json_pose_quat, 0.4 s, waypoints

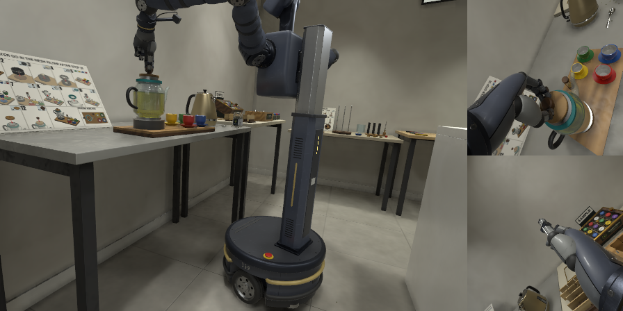R 388 -548 1170, 36 93 8, 90 -37 23, 0, tips 64 96 80, 23 80 105, 5 84 111, -13 79 106, -32 68 91. L 309 566 1054, 1 -1 -100, -88 48 -1, 20, tips 15 -29 124, 24 -64 125, 7 -64 125, -10 -43 56, -22 -42 51. Base. Camera -601 1156 931, 61 -77 -19, -77 -63 7
{"right": {"position": [0.388, -0.548, 1.170], "rotation": [0.343, -0.512, -0.443, -0.651], "gripper": 0.000, "thumb": [0.064, 0.096, 0.080], "index": [0.023, 0.080, 0.105], "middle": [0.005, 0.084, 0.111], "ring": [-0.013, 0.079, 0.106], "little": [-0.032, 0.068, 0.091]}, "left": {"position": [0.309, 0.566, 1.054], "rotation": [0.003, -0.508, 0.861, -0.007], "gripper": 0.020, "thumb": [0.015, -0.029, 0.124], "index": [0.024, -0.064, 0.125], "middle": [0.007, -0.064, 0.125], "ring": [-0.010, -0.043, 0.056], "little": [-0.022, -0.042, 0.051]}, "base": [0.000, 0.000, 0.000]}

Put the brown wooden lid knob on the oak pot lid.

{"right": {"position": [0.389, -0.547, 1.170], "rotation": [0.343, -0.513, -0.444, -0.649], "thumb": [0.065, 0.096, 0.080], "middle": [0.005, 0.084, 0.112], "ring": [-0.013, 0.078, 0.106]}, "left": {"position": [0.310, 0.566, 1.052], "rotation": [0.005, -0.310, 0.951, -0.004], "gripper": 0.006, "thumb": [0.018, -0.044, 0.120], "index": [0.023, -0.056, 0.123], "middle": [0.006, -0.057, 0.123], "ring": [-0.011, -0.044, 0.055], "little": [-0.021, -0.041, 0.052]}, "base": [0.000, 0.000, -0.001]}
